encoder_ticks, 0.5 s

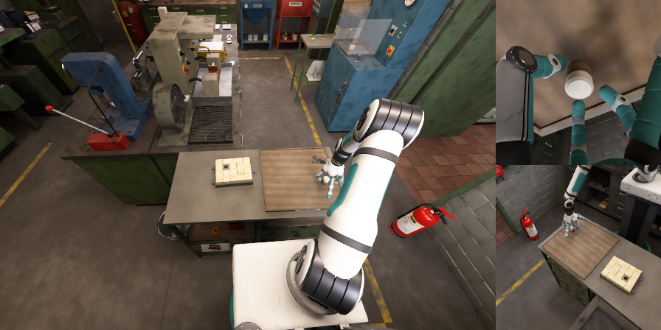R joints 31 50 97 0 33 56, 533 -284 52, 0 0 -100, 5 -100 0, 55, tips 0 -35 146, 113 -37 129, 21 29 147, -21 29 147, -113 -37 129. Torso joints 805. Base. Camera 17 180 894, 60 -4 -80, -7 -100 0
2401,2613,3151,2048,2424,2689,55,0,-35,146,113,-37,129,21,29,147,-21,29,147,-113,-37,129,805,0,0,2048

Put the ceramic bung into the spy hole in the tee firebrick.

2401,2614,3151,2048,2424,2689,37,0,-25,144,111,-36,131,14,20,144,-14,20,144,-111,-36,131,805,0,0,2048
